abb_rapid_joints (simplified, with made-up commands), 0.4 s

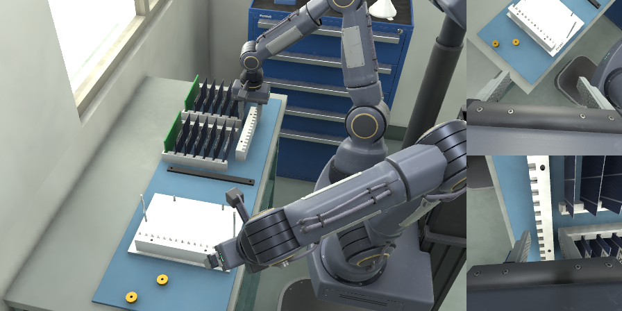R joints 11 19 0 110 -26 50 -84, 408 -309 81, 0 0 -100, 100 -2 0, 45. L joints 24 -15 -11 107 13 76 -93, 310 351 272, 33 -42 -85, -79 -61 0, 110. Torso joints 532. Base. Camera 197 908 1058, 16 -72 -68, -98 -22 0
T_ROB_R: MoveAbsJ [11.0,19.2,-0.5,110.0,-26.0,49.6,-83.6], v10, fine, tool0;
T_ROB_R: g_MoveTo 44.5;
T_ROB_L: MoveAbsJ [24.2,-14.9,-11.4,106.5,13.4,76.3,-92.8], v10, fine, tool0;
T_ROB_L: g_MoveTo 110.0;
Set_torso [532.3];
Set_base [0.0,0.0,0.0];

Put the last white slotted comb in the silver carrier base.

T_ROB_R: MoveAbsJ [11.3,20.5,-0.8,110.4,-26.6,47.8,-83.2], v20, fine, tool0;
Set_base [0.0,0.1,0.0];
